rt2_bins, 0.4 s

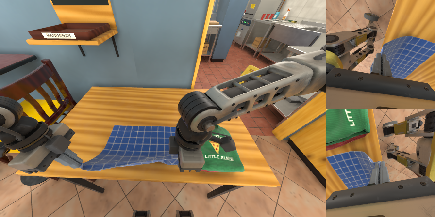R 241 -57 166, -10 4 -99, -99 -1 10, 2. L 240 268 167, -10 -26 -96, 99 -1 -10, 2. Base. Head 0 45. Camera 121 0 522, 71 0 -71, 0 -100 0

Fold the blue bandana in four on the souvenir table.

0 142 128 128 126 135 128 252 143 127 128 128 135 127 247 128 128 128 128 128
